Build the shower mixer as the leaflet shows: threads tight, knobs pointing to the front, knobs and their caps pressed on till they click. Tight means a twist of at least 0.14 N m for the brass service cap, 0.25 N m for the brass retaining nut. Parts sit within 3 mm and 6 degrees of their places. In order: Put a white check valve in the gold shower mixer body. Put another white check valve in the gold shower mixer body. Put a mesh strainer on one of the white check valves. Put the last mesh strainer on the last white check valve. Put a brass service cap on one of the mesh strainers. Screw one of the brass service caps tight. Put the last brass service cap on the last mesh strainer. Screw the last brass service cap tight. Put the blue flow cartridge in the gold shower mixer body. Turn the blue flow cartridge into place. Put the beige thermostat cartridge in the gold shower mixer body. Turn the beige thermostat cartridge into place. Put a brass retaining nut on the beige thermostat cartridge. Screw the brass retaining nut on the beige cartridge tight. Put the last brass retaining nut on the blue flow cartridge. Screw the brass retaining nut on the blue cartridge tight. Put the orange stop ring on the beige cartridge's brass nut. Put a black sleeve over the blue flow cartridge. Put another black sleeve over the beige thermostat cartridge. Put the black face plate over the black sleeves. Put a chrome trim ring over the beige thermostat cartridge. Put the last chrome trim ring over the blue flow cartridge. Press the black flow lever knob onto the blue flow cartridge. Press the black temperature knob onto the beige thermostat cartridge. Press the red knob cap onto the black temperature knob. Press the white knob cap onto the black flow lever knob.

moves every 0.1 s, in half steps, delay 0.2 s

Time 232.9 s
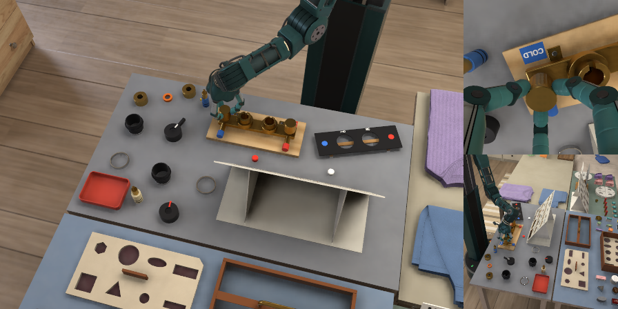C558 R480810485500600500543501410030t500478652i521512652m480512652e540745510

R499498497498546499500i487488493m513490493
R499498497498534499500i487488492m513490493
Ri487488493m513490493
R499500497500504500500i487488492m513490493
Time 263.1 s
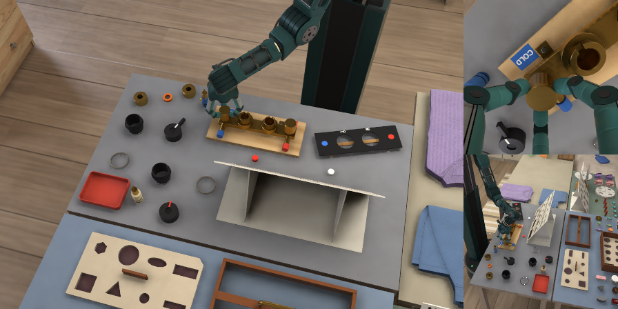C558 R480810485499600500510500400033t500476653i522513652m480512652e534742506

Rt500497499i502501500m497502500
hold
hold
Rt500499500m498501500
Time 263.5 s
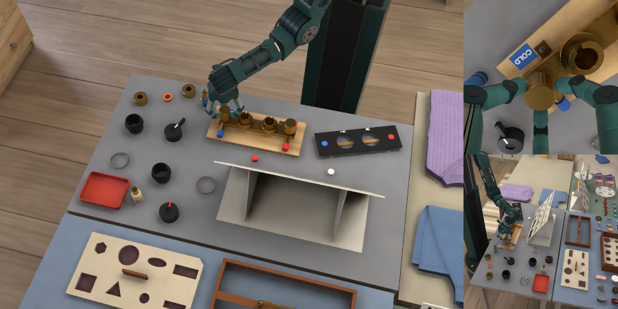C558 R480810485500600500510500401038t500472653i524514652m478513652e534742506

R500500500500484500500i501501500m498501500
R500502500500450500500
R502502501500422500500t500499500
R502500501502410501500
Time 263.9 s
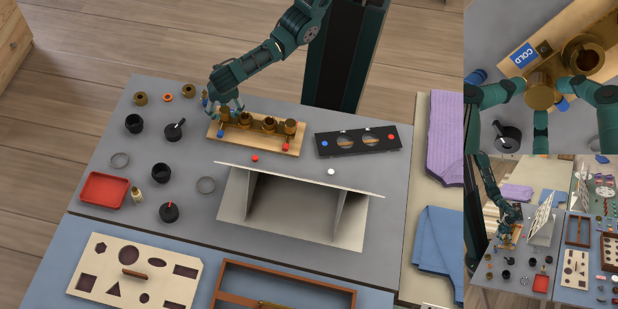C558 R480810485500600500518500402042t500471652i525515652m475514652e535742506

R502498501502408501500
R502500501500408500500m499500500
R499500502500410500500
R500500500499410502500
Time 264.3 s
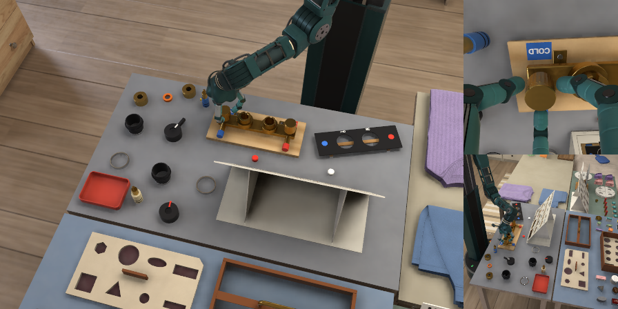C558 R480810485500600501574500432043t500470652i526515652m474515652e543746512

R500500500499408502500
R501500503500408500500
R499500502500426500500
R497500501499460502500
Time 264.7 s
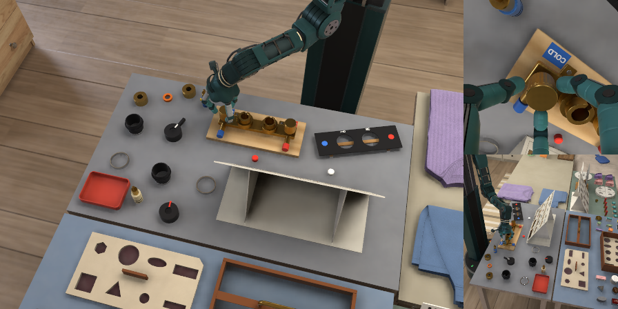C558 R480810485500600501600500492044t500470652i526515652m474515652e551749519

R500500500
hold
Rt500504500i496498500m504498500
hold
